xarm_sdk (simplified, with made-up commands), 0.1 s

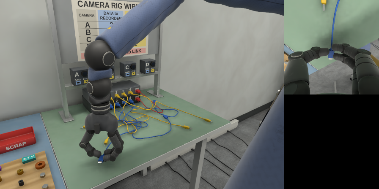R 584 165 836, -6 4 -100, -61 -79 0, 8, tips 0 -18 158, 15 9 159, -15 15 160. Base. Camera 63 336 1296, 78 -50 -38, -53 -85 2
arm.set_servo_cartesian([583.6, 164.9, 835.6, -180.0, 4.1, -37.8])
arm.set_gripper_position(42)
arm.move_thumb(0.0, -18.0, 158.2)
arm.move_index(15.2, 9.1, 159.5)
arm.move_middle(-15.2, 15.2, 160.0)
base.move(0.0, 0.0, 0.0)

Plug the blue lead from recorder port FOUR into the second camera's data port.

arm.set_servo_cartesian([587.0, 162.5, 855.9, -180.0, 4.2, -40.3])
arm.set_gripper_position(0)
arm.move_thumb(0.0, -2.3, 148.9)
arm.move_index(15.2, -3.1, 152.2)
arm.move_middle(-15.2, 1.9, 153.1)
